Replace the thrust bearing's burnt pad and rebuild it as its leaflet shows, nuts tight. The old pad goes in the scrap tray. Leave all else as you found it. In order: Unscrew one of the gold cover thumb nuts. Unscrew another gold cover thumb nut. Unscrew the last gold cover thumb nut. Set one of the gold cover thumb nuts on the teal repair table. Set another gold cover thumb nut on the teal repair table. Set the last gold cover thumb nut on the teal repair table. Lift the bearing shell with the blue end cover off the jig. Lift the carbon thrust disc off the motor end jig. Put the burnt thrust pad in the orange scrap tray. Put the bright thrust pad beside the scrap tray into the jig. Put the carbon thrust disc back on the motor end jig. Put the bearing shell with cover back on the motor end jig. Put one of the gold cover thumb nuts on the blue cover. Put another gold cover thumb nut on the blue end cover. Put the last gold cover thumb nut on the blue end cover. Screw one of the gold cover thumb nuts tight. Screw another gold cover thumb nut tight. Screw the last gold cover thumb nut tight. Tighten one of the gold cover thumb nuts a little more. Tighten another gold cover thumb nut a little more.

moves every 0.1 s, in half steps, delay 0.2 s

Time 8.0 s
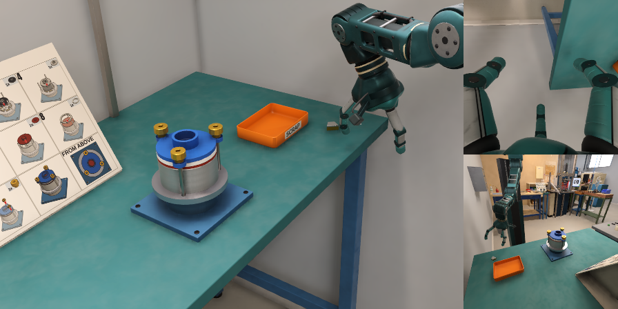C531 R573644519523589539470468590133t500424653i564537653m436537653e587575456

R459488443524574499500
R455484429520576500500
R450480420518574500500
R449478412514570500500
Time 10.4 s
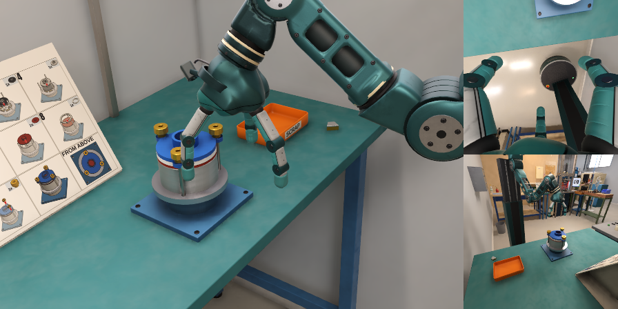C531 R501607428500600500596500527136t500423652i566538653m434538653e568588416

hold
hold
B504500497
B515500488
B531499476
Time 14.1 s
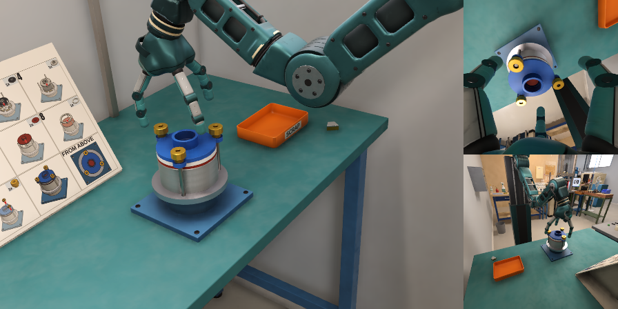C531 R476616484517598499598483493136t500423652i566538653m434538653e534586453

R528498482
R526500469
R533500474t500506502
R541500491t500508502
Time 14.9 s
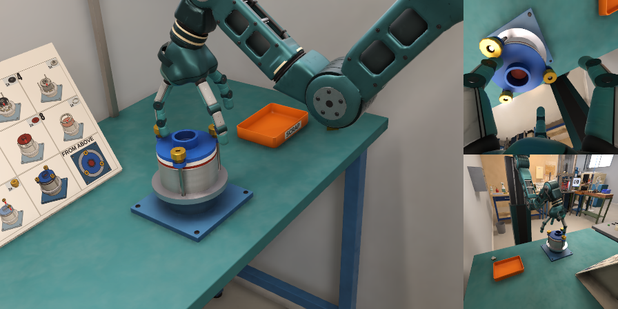C531 R486617482517599500598483495132t500430654i566538653m434538653e541592451

R468502538t500493499
R461500511500502500500t500491498
R471498481t500492498
R491496461
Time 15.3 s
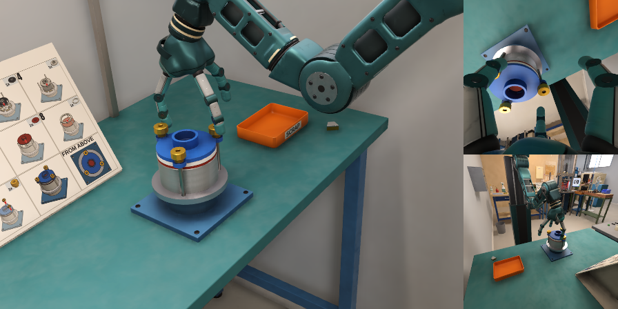C531 R482618489517599499598483493134t500426653i566538653m434538653e538588455

R506498451
R514498450
R528498468t500507502
R537500491t500508502
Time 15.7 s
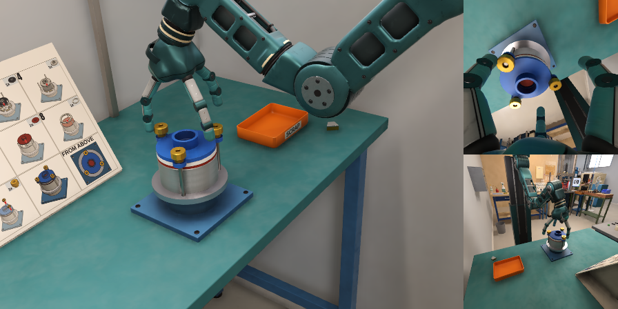C531 R480617481517599499598483493141t500417651i566538653m434538653e538590451

R529500521t500506501
R511500537t500504501
R496500549
R486502548t500496500
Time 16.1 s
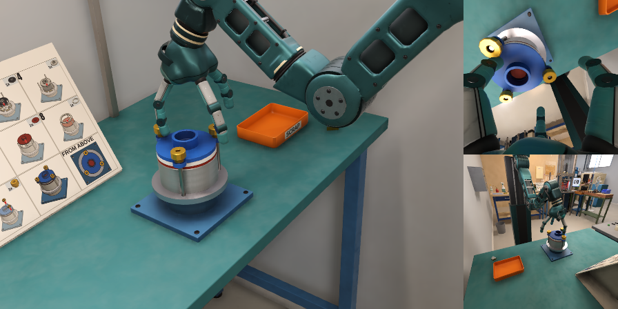C531 R486617481517599499598483495133t500429653i566538653m434538653e541591451

R472502534t500491499
R461502511t500490498
R468502482t500489498
R483502462t500491498
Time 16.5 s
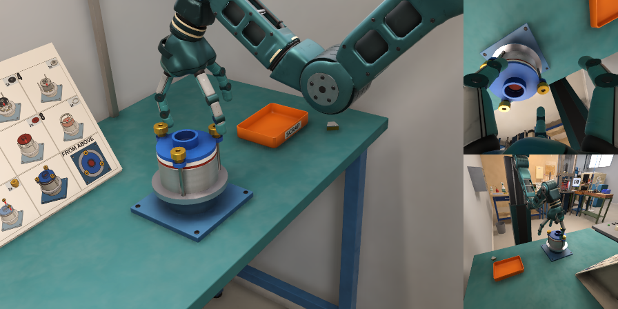C531 R483617489517599499598483493133t500428654i566538653m434538653e538588455

R498502452t500495498
R510500452
R526500469t500505501
R537500491t500506502
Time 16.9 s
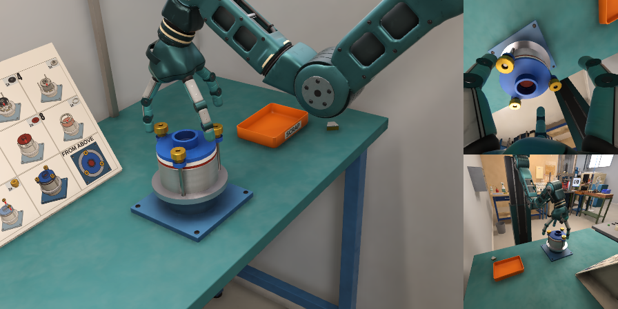C531 R480618481517599499598483493141t500416650i566538653m434538653e538590451

R529500519t500506502
R513500537t500507502
R500498548t500506501
R493498559t500505501
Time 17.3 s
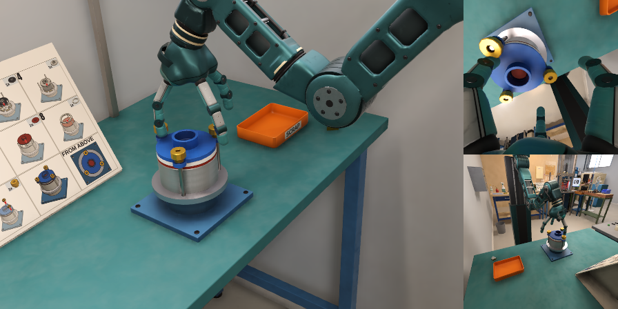C531 R485617480516599499599484497138t500421652i566538653m434538653e541592451

R477498557t500501500
R460500531t500492499
R465500492t500490498
R481496460t500492498
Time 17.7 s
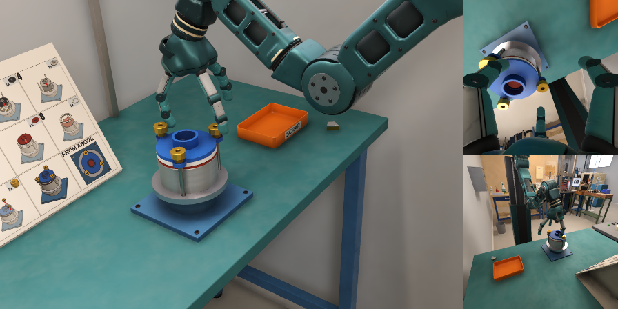C531 R483617489517599499598483494132t500430654i566538653m434538653e538588455

R499494446t500495499
R509496444
R528498468t500505502
R537500493t500506502
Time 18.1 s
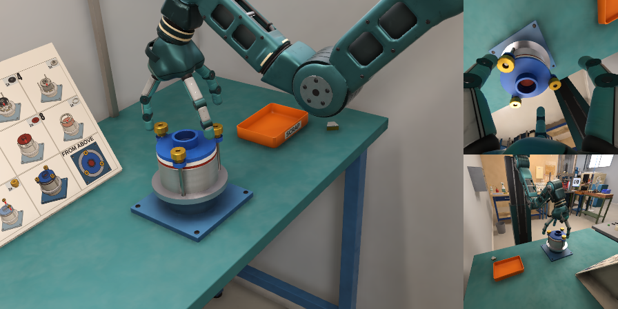C531 R480616481517599500598483493140t500418651i566538653m434538653e538589451

R527502521
R507502537
R496500549t500501500
R489502554t500496499
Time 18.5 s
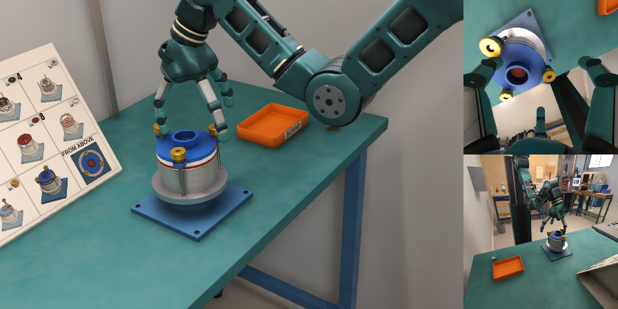C531 R486616481517599499599483496133t500428654i566538653m434538653e541591451

R470504538t500491498
R458504515t500489498
R466502484t500490498
R484500466t500493498
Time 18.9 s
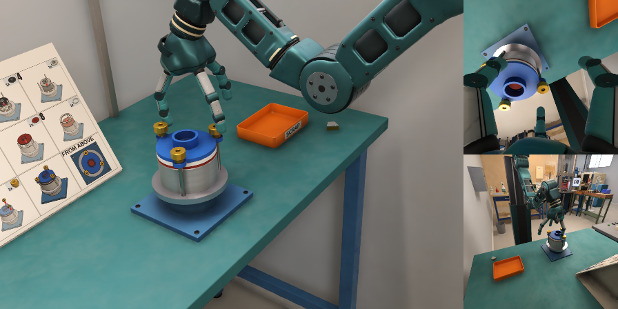C531 R481617489517599499598483493136t500423653i566538653m434538653e538587455

R501500472
R504500487t500501500
Rt500504501
R502500504t500506502
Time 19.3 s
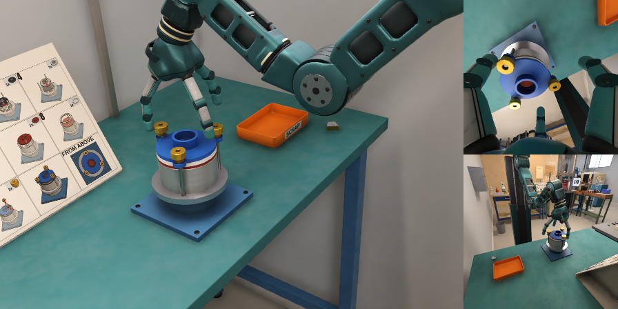C531 R480617484517599499598483493141t500416650i566538653m434538653e537588453

R504500500t500508502
R506500483t500509502
R514500466t500510502
R529500470t500511503
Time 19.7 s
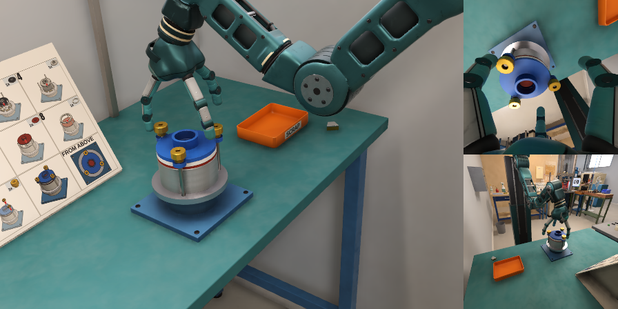C531 R480617483516599499598484493141t500417651i566538653m434538653e537589452

R539500491t500511503
R529500519
R509500537
R496500545t500497500
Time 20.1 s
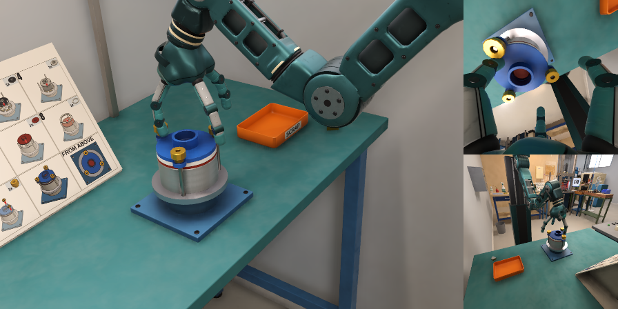C531 R486617480516599500598484493133t500428654i566538653m434538653e541592450

R486500546t500493499
R469500530t500489498
R459500509t500488497
R470500484t500490497
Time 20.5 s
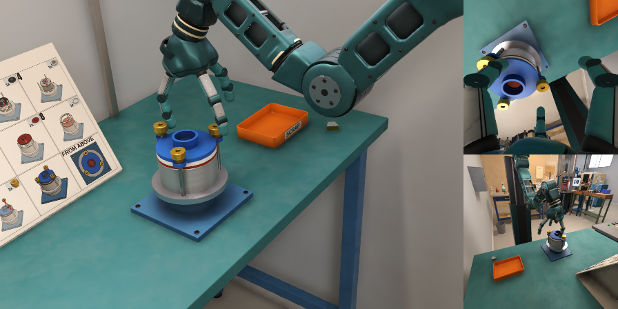C531 R483617489517599499598483493133t500428654i566538653m434538653e539588455

R487500463t500492498
R502500453t500497499
R513498456t500501500
R527500474t500504501
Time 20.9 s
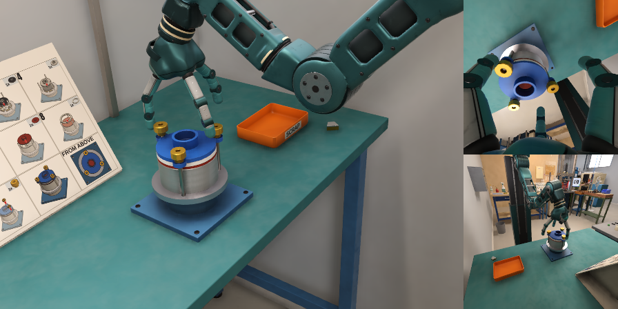C531 R480617483517599499598483493141t500416650i566538653m434538653e537589452

R536500496t500505502
R526500517t500506502
R512500535t500509502
R502500550t500508502
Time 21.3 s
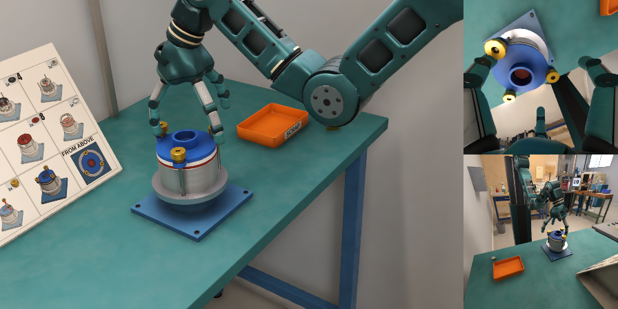C531 R485617480516599499599484495140t500418651i566538653m434538653e541592450

R494502561t500505501
R477502557
R463504543t500494499
R464504500t500488498
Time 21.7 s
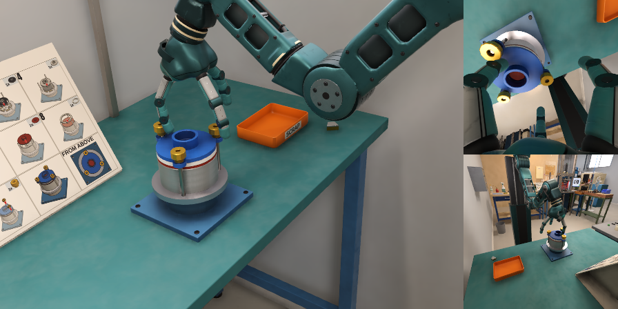C531 R485616486517599499599483497128t500436654i566538653m434538653e539589455

R475502465t500486498
R493498442t500490498
R508498435
R529498460
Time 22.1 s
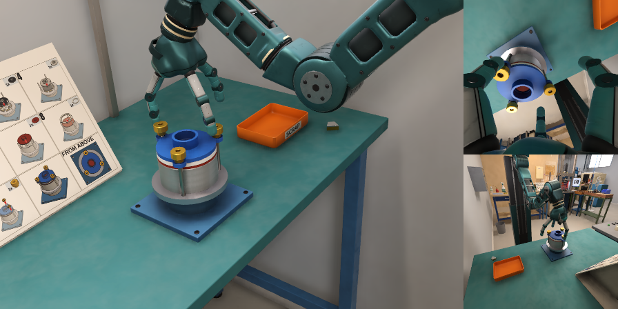C531 R480617482517599499598483492141t500417651i566538653m434538653e537589453

R537498493t500503501
R527500525t500504501
R509500539t500504501
R496500547
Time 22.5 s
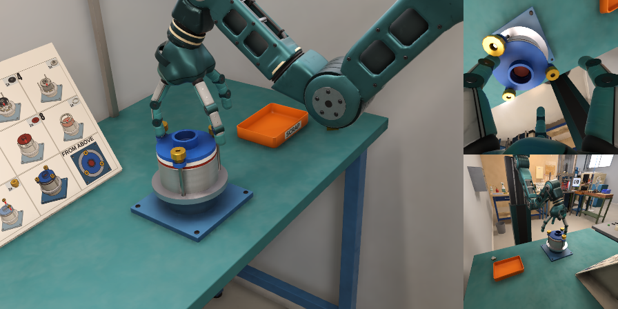C531 R486617479516599499598484494138t500421652i566538653m434538653e541592450

R487502554
R469504542
R456504522t500489498
R464504488t500487497
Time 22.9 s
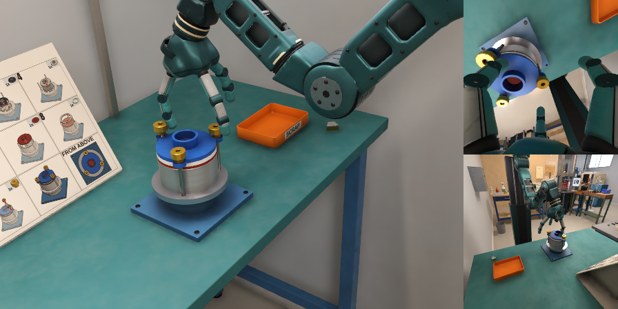C531 R485616488517599499598483494131t500432654i566538653m434538653e539589455

R481502460t500489497
R500500448
R510498450500498500500
R527498472t500503501
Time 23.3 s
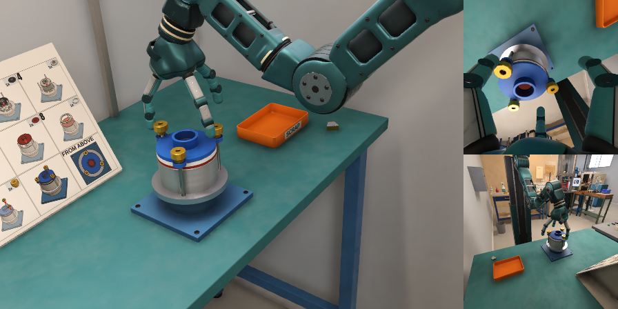C531 R480617483517599499598483493141t500416650i566538653m434538653e537589452

R538498495t500505502
R529498519t500505502
R508498535t500505502
R496496547t500504501
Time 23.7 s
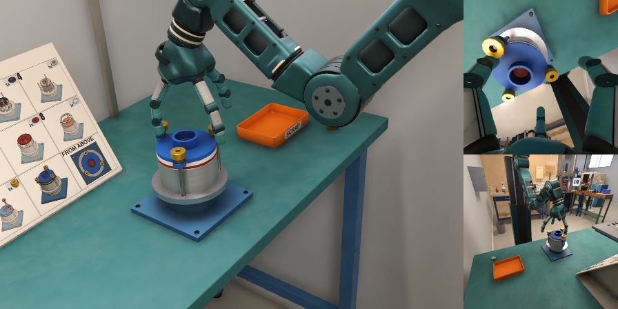C531 R486617480516599499598484495138t500420652i566538653m434538653e541592450

R489498554
R469502540t500494498
R456506516t500492498
R468502482t500493498
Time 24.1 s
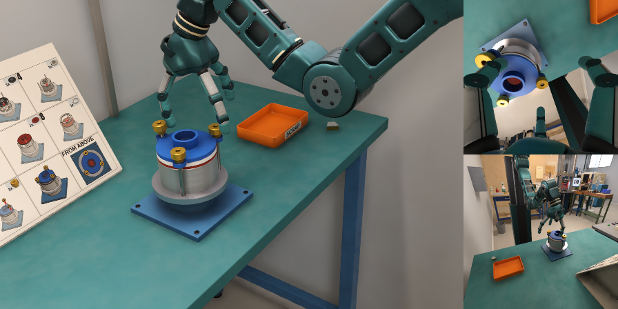C531 R484616488517599499598483494133t500428654i566538653m434538653e539588455

R489498463t500495499
R504498469t500498499
hold
Rt500505501
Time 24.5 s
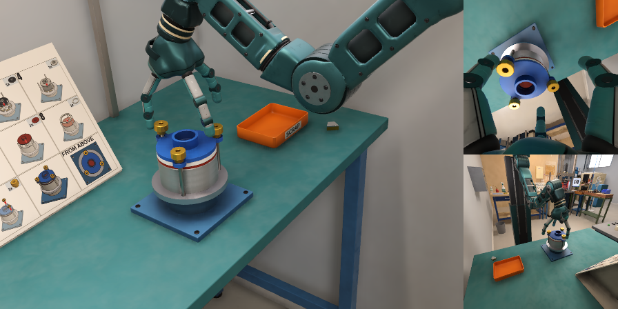C531 R480616483517599500598483494141t500417650i566538653m434538653e537588453

Rt500507502
R503500506t500509503
Rt500510503
Rt500510503
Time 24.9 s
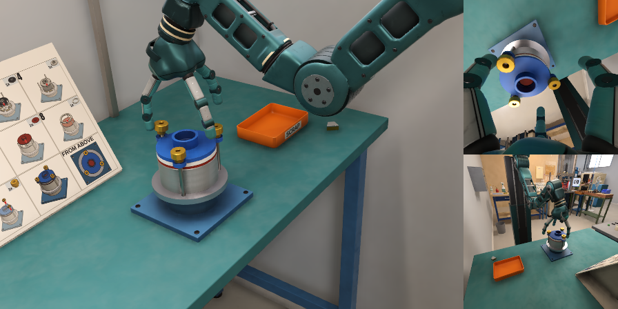C531 R480616484516599499598484494140t500417651i566538653m434538653e537588453

R498498502t500511503
R480494504t500512503
R474486505t500512503
R484474504
